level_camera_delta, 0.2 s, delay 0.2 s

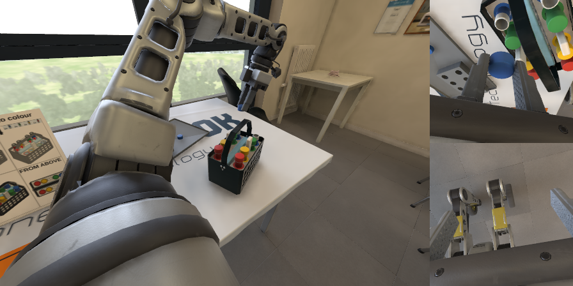R 369 144 -91, 0 100 0, 53 0 -85, 110. L 101 192 495, -31 95 -7, 24 0 -97, 29. Base. Head 58 36. Camera 1192, 0 59 81, 100 0 0

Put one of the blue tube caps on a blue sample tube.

R500500500 L563517465499488500471 E500500
